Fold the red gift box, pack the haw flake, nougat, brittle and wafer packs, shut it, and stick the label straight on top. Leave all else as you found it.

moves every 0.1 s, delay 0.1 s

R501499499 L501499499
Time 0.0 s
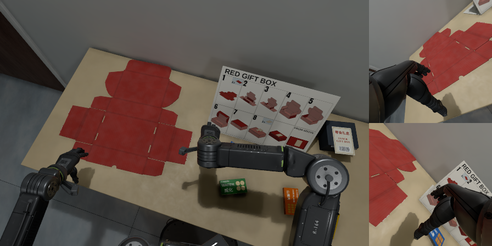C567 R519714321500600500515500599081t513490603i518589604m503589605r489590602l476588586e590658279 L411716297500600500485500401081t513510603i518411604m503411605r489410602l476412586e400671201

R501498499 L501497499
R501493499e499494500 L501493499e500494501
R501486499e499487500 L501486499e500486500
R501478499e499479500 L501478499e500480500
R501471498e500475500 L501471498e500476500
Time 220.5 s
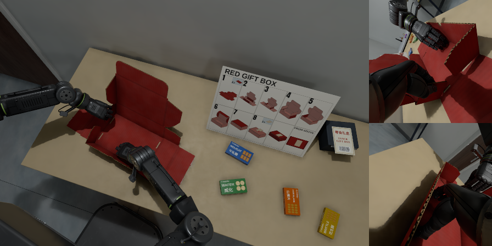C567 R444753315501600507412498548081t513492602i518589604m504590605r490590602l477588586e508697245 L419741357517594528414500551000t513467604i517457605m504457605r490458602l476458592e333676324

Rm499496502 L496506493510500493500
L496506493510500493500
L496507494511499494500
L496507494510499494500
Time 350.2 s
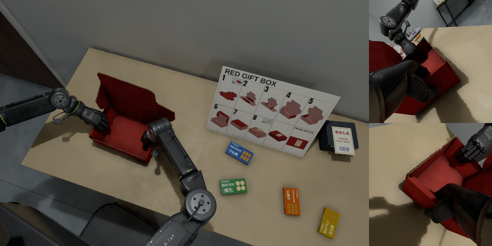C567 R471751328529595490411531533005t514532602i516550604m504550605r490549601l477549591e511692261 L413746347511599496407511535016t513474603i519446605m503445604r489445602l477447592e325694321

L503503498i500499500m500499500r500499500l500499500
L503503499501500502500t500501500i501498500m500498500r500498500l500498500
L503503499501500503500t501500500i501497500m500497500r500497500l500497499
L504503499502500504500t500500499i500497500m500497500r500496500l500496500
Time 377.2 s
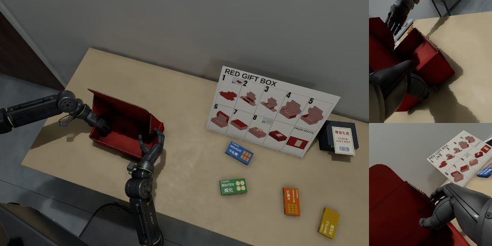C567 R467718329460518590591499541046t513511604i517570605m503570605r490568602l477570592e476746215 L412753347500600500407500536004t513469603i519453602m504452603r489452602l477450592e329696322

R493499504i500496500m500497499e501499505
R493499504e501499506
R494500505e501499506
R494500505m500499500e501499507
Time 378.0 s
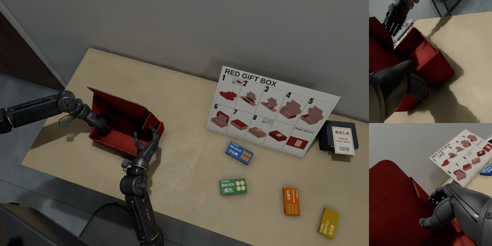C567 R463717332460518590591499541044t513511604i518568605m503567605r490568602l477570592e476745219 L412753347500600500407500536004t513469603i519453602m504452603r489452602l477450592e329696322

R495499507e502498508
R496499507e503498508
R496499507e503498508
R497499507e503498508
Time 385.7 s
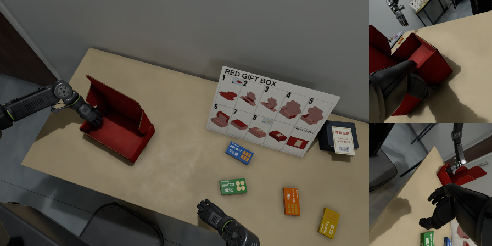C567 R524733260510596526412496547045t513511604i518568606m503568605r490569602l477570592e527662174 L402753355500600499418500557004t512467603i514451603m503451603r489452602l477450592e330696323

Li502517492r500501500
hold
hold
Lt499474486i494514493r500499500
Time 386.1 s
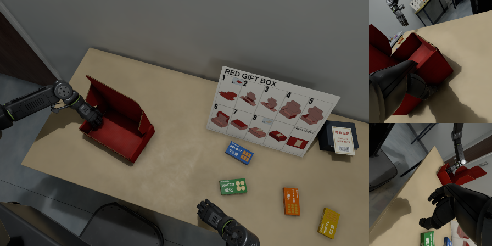C567 R524733260510596526412496547045t513511604i518568606m503568605r490569602l477570592e527662174 L402753355500600500418500557004t515468603i524452603m503452603r489452603l477450592e330696323

hold
B500495502
Lt501475488i500516493r501503499 B501487505
L501501500 B502476510
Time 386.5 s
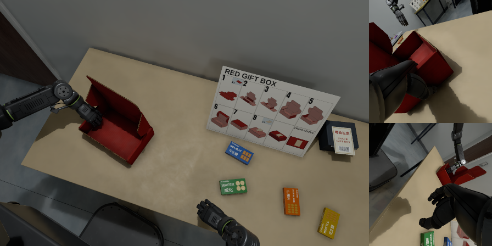C567 R524733260510596526411497546045t513511604i518568606m503568605r490569602l477570592e529662174 L402753355500600500418500557004t511467603i515451603m503451603r489450603l477450592e332696322

B503467514
Lt502473486i494513494 B504458517
B505451520
B505444523
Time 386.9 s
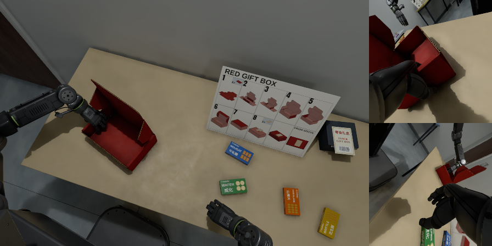C567 R537733259509596526410497543045t513511604i518568606m503568605r490569602l477570592e546662174 L410753349500600500415500553004t511469604i520453603m503452603r490451603l477450592e342696312

Lt505473486i498515493 B506438526
R500500499 B507434528
B507431529
B507430529
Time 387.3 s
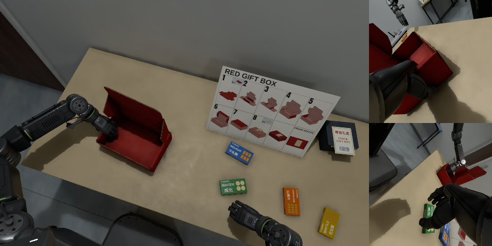C567 R557733259507596527407497535045t513511604i518568606m503568605r490569602l477570592e574662175 L424753339500600500411500546004t510468603i514452603m503452603r490452602l477450592e360696296

B507430529
B507432528
Lt506474486i503516492r499500500 B507435527
B506440525
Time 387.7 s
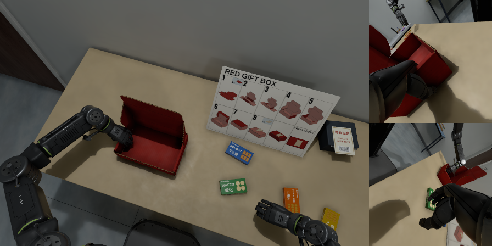C567 R581733261504596528404496528045t513511604i518568606m503568605r490569602l477570592e604662178 L442753329500600500408500539004t511468603i514452603m503452603r490452602l477450592e380696282

B505445523
Lr501501499 B504452520
B504460517
B503469513
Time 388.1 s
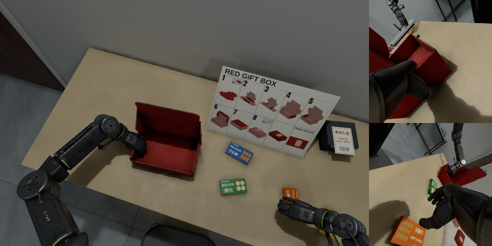C567 R598733263502596528402496521045t513511604i518568606m503568605r490569602l477570592e625662182 L455753323500600500406500533004t512468603i514452603m503452603r489452602l477450592e396696272

L498501500500500500500t503474487r500503499 B502478509
B501488505
hold
Lr501500500
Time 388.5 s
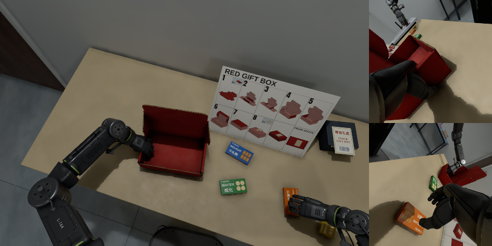C567 R604733265502596528402496519045t513511604i518568606m503568605r490569602l477570592e631661184 L460753321499600500405499531004t513468603i514452603m503452603r489454601l477450592e400696269

hold
hold
L500501499t502475487i503517492r500502499
hold
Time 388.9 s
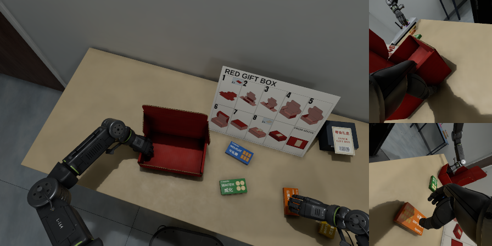C567 R604733265502596528402496519045t513511604i518568606m503568605r490569602l477570592e631662184 L460753321500600500405500531004t513468603i514452603m503452603r490453601l477450592e400696270

hold
R500502501499499500500t500494500i500505499m500506500r500505500l500506500 L499500499
R501506503498498500500t500489500i500511499m500512500r500511500l500510498
R502511506497496500500t500486500i499514500m500514501r500513500l500511497
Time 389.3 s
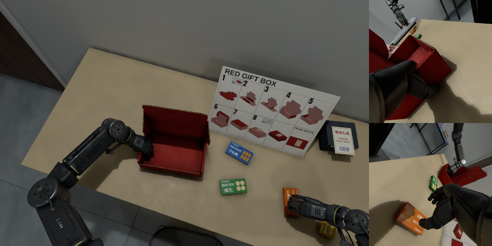C567 R604734265502596527402497518054t513506605i518573605m503573605r490574602l477577591e631663185 L460753321500600500405500531004t513468603i515452603m503452603r490453601l477450592e400696270

R503515508496495499500
R503518509495495499500
R504519510494495499500
R503519509495495500500
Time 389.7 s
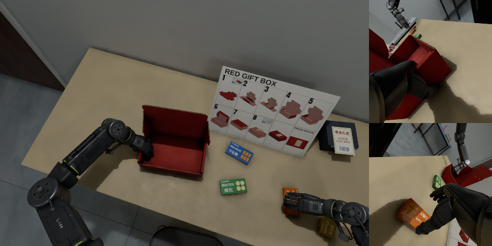C567 R605740268501598522401498512074t513496604i517583606m503583606r490583602l477583589e632674189 L460753321500600500405500531004t513468603i515452603m503452603r490453601l477450592e400696269

R502519508496496500500
R501520505497497499500
R501520503498498499500
R500518501
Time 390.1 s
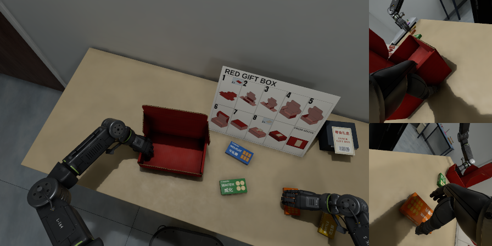C567 R606747271500599517400498508075t513496604i517583606m503583606r490583602l477583588e632684193 L460753321500600500405500531004t513468603i515452603m503452603r490453601l477450592e400696269

R500516500 Lt501475487m500504498r499501500
R499512499
R499510499
Lr500499501
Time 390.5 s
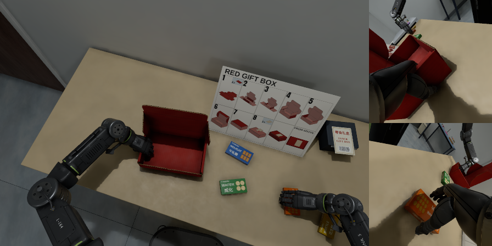C567 R606752271500599517400499508075t513496604i517583606m503583606r490583602l477583588e631687194 L460753321500600500405500531004t513468603i515452603m503452603r489453602l477450592e400696269

hold
hold
Lt500475487
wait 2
Rt500505500i500496499m500496499r500495500l500498501
hold
Rt500505500m500496500l500497501
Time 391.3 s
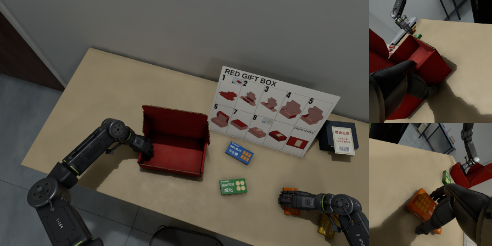C567 R606752271500599517400499508070t513498605i517580606m503581605r490580602l477582589e631687194 L460753321500600500405500530004t513468603i515452603m503452603r489452602l477450592e400696269

Rt500505500i500495500m500495500r500495500l500496502
Rt500505500i500493500m500495500r500495500
Rt500505500m500495500r500495500l500495502
Rt500505500i501494500m500495500r500495500
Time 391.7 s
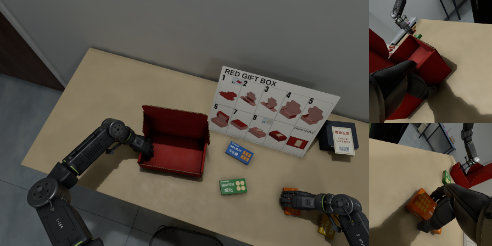C567 R606752271500599517400499508058t513504605i517574605m503575605r490574602l477578591e631687194 L460753321500600500405500530004t513468603i515452603m503452603r489452602l477450592e400696269

Rt500504500i501494500m500495500r500495500l500496501
Rt500501500i500498500m500495500r500495500l500495500
Rt500499500i500500501m500495500r500501500 Lt499475487i501516492r500499500
Rt500506500i500498500m501500500r499500500l500494500
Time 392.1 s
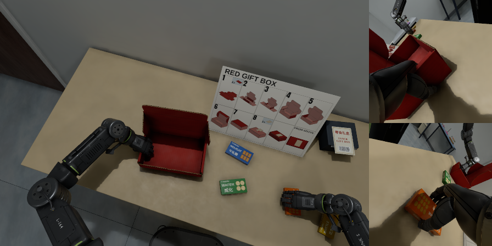C567 R606752271500599517400499508053t513505604i518570605m503570605r490570602l477571592e631687194 L460753321500600500405500530004t513468603i515451603m503452603r489452602l477450592e400696269

Rt500512500i500494500r500499500
Rt500517499i500492499m500499499 Li498514494r501501499
Rt500515499m500497499 Li497512495r501503499
Ri500492500m500495500
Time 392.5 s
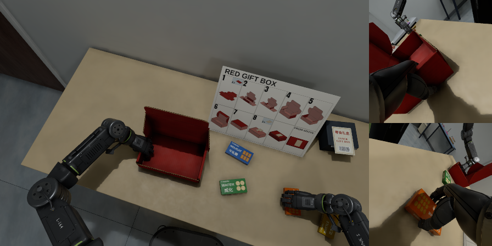C567 R606752271500599517400499508051t513507605i518570605m504571605r489571602l477567592e631687194 L459753321500600500405500530004t512468603i518452603m503451603r490451602l477450592e400696269

Li499515493r500504498
R500498500m500496500 L500500500
R500490500
R499479500
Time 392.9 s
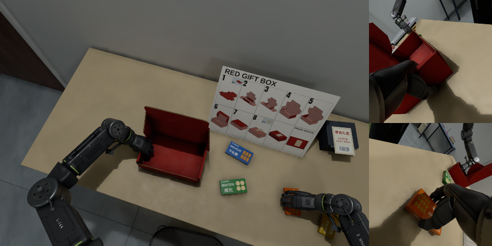C567 R606752271500599517400499508051t513507605i518570606m504571606r490571602l477567592e631687194 L459753321499600500405500531004t511468603i516451603m503451603r489452602l477450592e400696270

R496463500
R491454501
R478456504500501500500
R464466506
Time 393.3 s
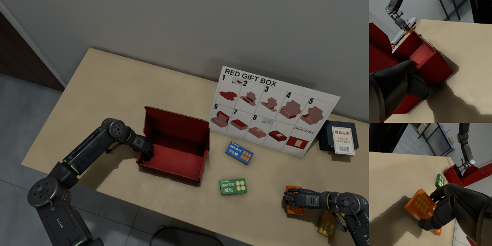C567 R603738272500599517400499508051t513507605i518570606m504571606r490571602l477567592e632681193 L460753321499600500405500531004t511468603i516451603m503451603r489452602l477450592e400696270

R452478509 Lt501476488i500516493r500503499
R446486510500502501500
R443491510 Li501517492
R442492510501502501500
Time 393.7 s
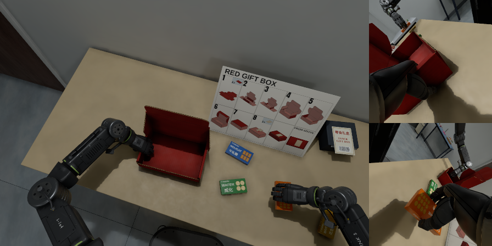C567 R586733275501599517401499510050t513507605i518570606m504571606r490571602l477567592e631686198 L460753321499600500405500531004t511468603i515452603m503451603r489452602l477450592e400696270

R442492510501502500500
R443492510 Lt502475487i497511495r501501500
R443491510500502501500 Lt502474486i495508496
R443492510
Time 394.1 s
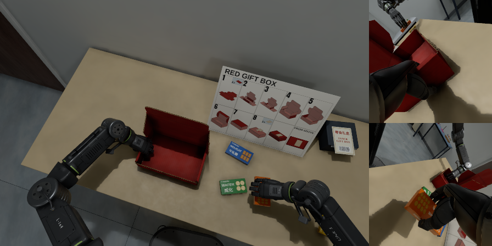C567 R567730279502599517401499512050t513507605i518570606m504571606r490571602l477567592e628696209 L459753321499600500405499531004t511468603i520452603m503451603r489451602l477450592e400696269

R442492510501502501500 Lt502472487i497515494m501507498r500504499l500503499
R443493511501502500500e480515546 Lt503474487i498517492m501508497
R443493511501502500500e477511548 L500500499
R443494513500502500500t501514499e476505549
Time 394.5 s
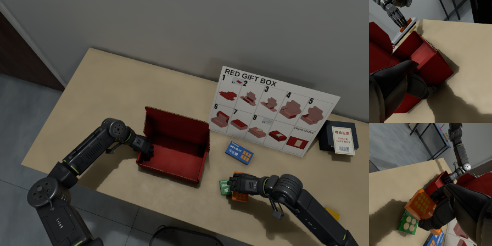C567 R548728283502599517401499515050t513507605i518570606m504571606r490571602l477567592e621702224 L460753321499600500405500531004t512468604i519452604m504452604r489452603l476452591e400696270

R443496514500503501500e472504549 Lt503472486i497516493
R443497516500503501500e468505548
R444499517501504501500e463508545
R445499517501504500500 Lt504472486i500518491
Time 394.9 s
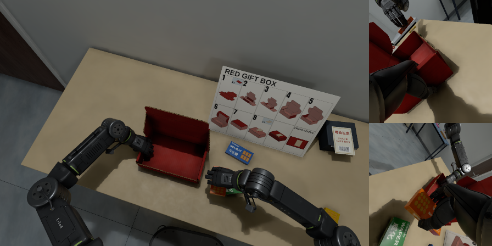C567 R528727288502599517402499518050t513507605i518570606m504571606r490571602l477567592e610704241 L459753321500600500405500531004t511468604i516452604m504452604r489452603l476452591e400696269

R445500517501504500500
R445500517501504500500
R446500519501504501500
R448501522501503501500 Lt505472485
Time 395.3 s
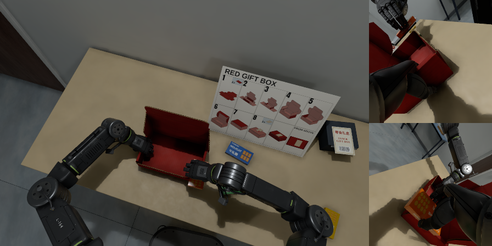C567 R509727294503599517403499523050t514507605i518570606m504571606r490571602l477567592e594707254 L459753321500600500405500531004t511468604i517452604m504452603r489452603l476452591e400696269

R451503528
R454506533500502500500
R459510538e455494520
R463515539e458495516
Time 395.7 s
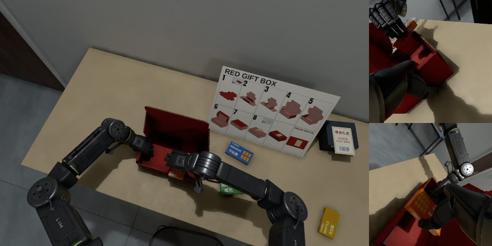C567 R493729305504599516403500525050t514507605i518570606m504571606r490571602l477567592e577706262 L459753321500600500405500531004t511468604i518452604m504452603r489452603l476452591e400696269

R472527534501500501500e464503508 Lt506472485l499500500
R480538527e470513499
R489544517
R495543510
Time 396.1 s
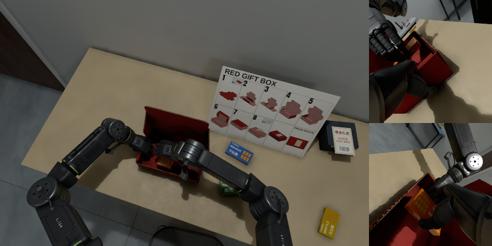C567 R484740315503599516403499525050t514507605i518570606m504571606r490571602l477567592e566709264 L459753321500600500405500531004t512468604i518452604m504452603r489452603l475452592e400695269

R499536504
R501527502
R502516500
hold
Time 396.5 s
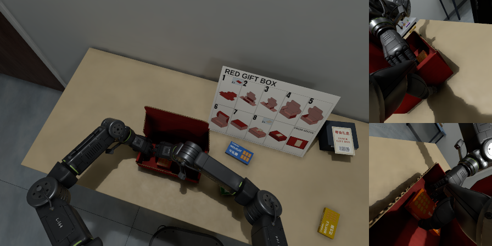C567 R483750316503599517403499525050t514507605i518570606m504571606r490571602l477567592e564713261 L459753321500600500405500531004t512468604i518452604m504452603r489452603l475452592e400695269

R501502499
hold
hold
Lt506471485m500508496r500502500l501500500
hold
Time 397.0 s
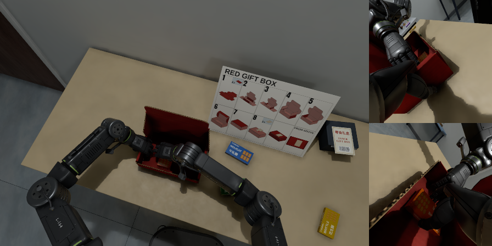C567 R483751316503599517403499525050t514507605i518570606m504571606r490571602l477567592e564713261 L459753321500600500405500531004t512468604i518452604m503452603r489452603l476452592e400695269

R501499499 Ll502502500
R502499499
R503499499
hold
Lt507471485m501507497l499500500
hold
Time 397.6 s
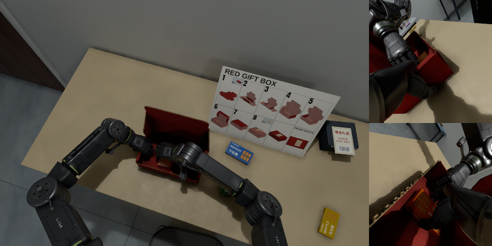C567 R484751316503599517403499525050t514507605i518570606m504571606r490571602l477567592e565713261 L459753321500600500405500531004t512468604i518452604m503452603r489452603l476452592e400695269

hold
R500500499
R500502498
R501503498
R501504498
R501504499
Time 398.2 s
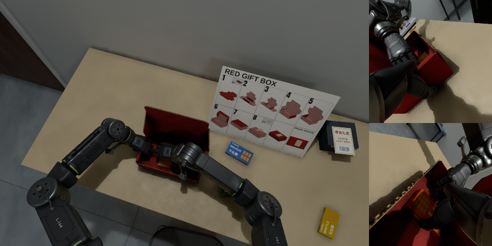C567 R484751316503599517403499525050t514507605i518570606m504571606r490571602l477567592e565713261 L459753321500600500405500531004t512468604i518452604m504452604r489452603l476452592e400695269

R501499499 L501499499
hold
hold
hold
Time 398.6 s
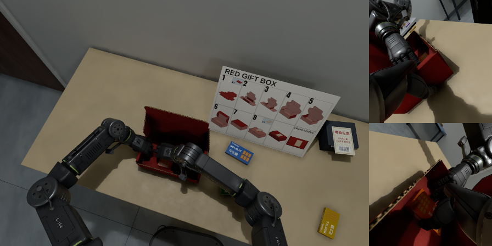C567 R484751316503599517403499525051t513507605i518570606m504570605r490571602l477567592e565713261 L459753321500600500405500531004t512468604i518452604m504452604r489452603l476452592e400695270

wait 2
Rt500512499
Rt500506500i500497500m500498500r500499500
Rt500499500i500501500m500501500r500501500
Rt500499500l500501500
Rt500498500i500502500m500502500r500502500l500502500
Rt500498500i500502500m500502500r500503500l500503500
Rt500496500i500504500m500504500r500505500l500505500 Lt508471485m500508496r500501500l499500500
Rt500497500m500504500l500505500
Ri500503500r500503500l500505499
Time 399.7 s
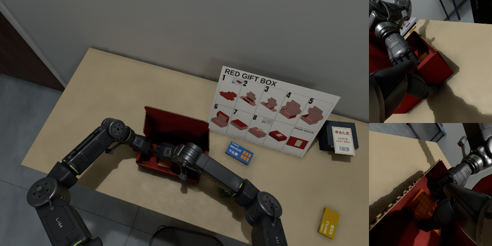C567 R484751316503599517403499525060t513502605i518575606m503575606r490576602l477572592e565713261 L459753321500600500405500531004t513468604i518452604m504452604r488451603l475452592e400695270

Rt499500500l500504499
Rl500504499 Lr500501500l502501500
Rl500502500
Rl500502499
Lr500499500l500500499
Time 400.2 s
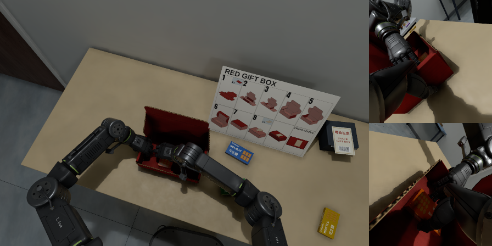C567 R484751316503599517403499525061t513502605i518576606m503576606r490577602l477577591e565713261 L459753321500600500405500531004t513468604i518452604m503452604r488451604l476452592e400695270

hold
hold
Re501496503 Lr501505498l499501500
R500499499e506484509 Lt507472485m500507497l501501500
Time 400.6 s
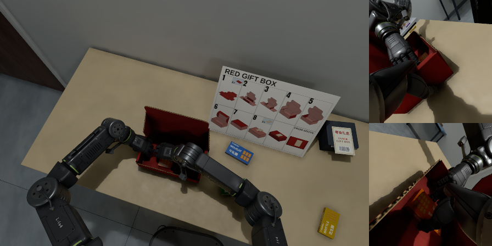C567 R484751316503599517403499525061t513502605i518576606m503576606r490577602l477578590e565713261 L459753321500600500405500531004t513468604i518452604m503452604r488450604l476452591e400695270

Re510472515
Re511462519
Re509458519
Re506456518
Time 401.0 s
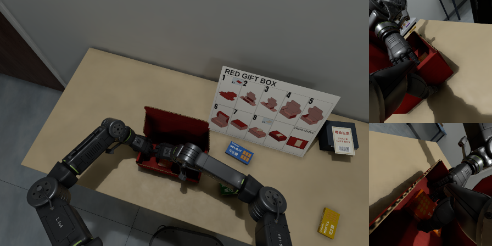C567 R484751316503598517403499525061t513502605i518576606m503576606r490577602l477578590e568702266 L459753321500600500405500531004t513468604i518452604m503452604r489452603l477452591e400695270

R502492498e504462514
R503483498e505471509 Lt507471485r501503499l499501500
R504469494497498502500
R506458489493496503500
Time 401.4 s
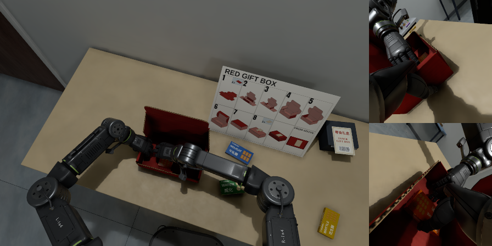C567 R484748316503599517403499525061t513502605i518576606m503576606r490577602l477578590e571691270 L459753321500600500405500531004t513468604i518452604m503452604r489452603l476452592e400695270

R509455482489494506500
R511458477485492508500e519488498
R516464471485494510500e527491494
R522469465486498511500
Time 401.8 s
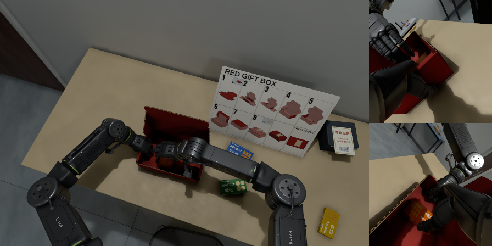C567 R487734310496600504402495519061t513502605i518576606m503576606r490577602l477578590e578686270 L459753321500600500405500531004t513468604i518452604m503452604r489452603l476453592e400695270

R523477466490502509500
R520486472494505506500 Lm501508496r500502499l500499500
R515493478498505504500
R507495478499503503500e516460498
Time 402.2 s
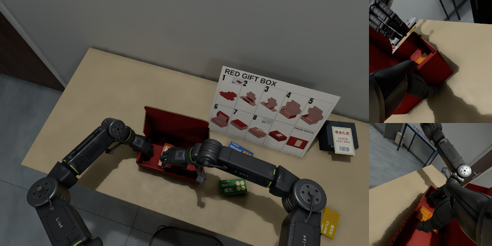C567 R493727300486599495403487522061t513502605i518576606m503576606r490577602l477578590e590685265 L460753321500600500405500531004t513468604i518452604m503452604r489452603l476452592e400695270

R510497480500505503500e506413502 Ll501502500e501500501
R514497484500507502500e495389501
R525498484499512503500e484388491
R534496482499517504500
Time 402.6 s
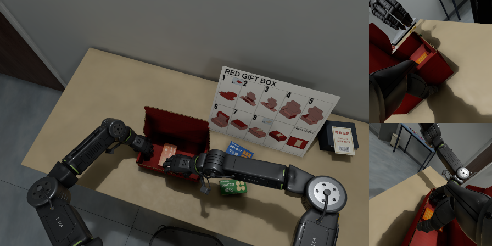C567 R496726293482598496405484528061t513502605i518576606m503576606r490577602l477578590e589654265 L459753321500600500405500531004t513468604i518452604m504452604r489452603l477453592e400695270

R542496484499521505500 Ll500499500
R544498490499523506500e499455478
R544500497498522506500e517484482
R543503503497522506500e530501484 Lt506471484m500508495l501501500
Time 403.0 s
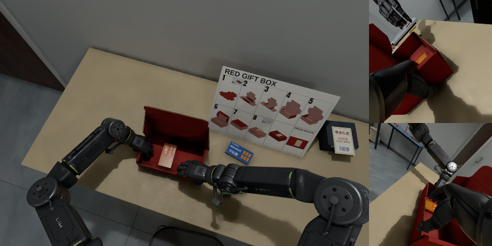C567 R509725289475597500416478549061t513502605i518576606m503576606r490577602l477578590e587634257 L459753321500600500405500531004t513468604i518452604m504452604r489452603l477452592e400695270

R542504507497521506500e538512484
R541505508496521506500e543520482
R541505509496521506500e544523479
R540504509496521506500e541523477
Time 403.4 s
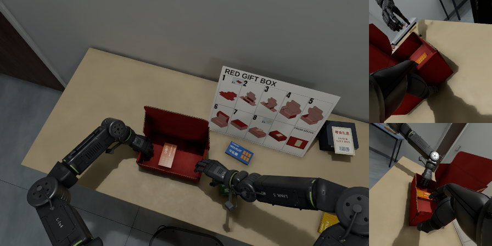C567 R523726292468595503433475570061t513502605i518576606m503576606r490577602l477578590e601639251 L459753321500600500405500531004t513468604i518452604m503452603r489452603l477453592e400695270

R538503510497522505500e534520478 L500499499
R535503511497522504500e527516481 Lm501508496r500501500l499500500
R531503513496522503500e517511487
R526504515496522502500e509506493
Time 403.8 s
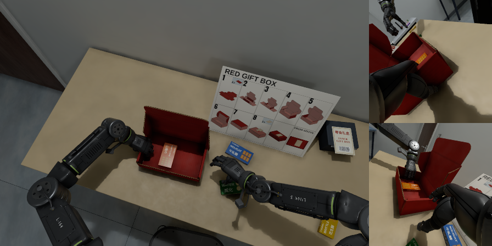C567 R536728296463593508455475585061t513502605i518576606m503576606r490577602l477578590e612645244 L459753321500600500405500531004t513468604i518452604m503452603r489452603l477453592e400695270

R522504516495522500500e501502500 Lr500499500
R519505517495522499500e495499505
R517504517495522498500e492498509
R515505518495522498500e489498511 Lt505472485m500507497r501506497l501500500
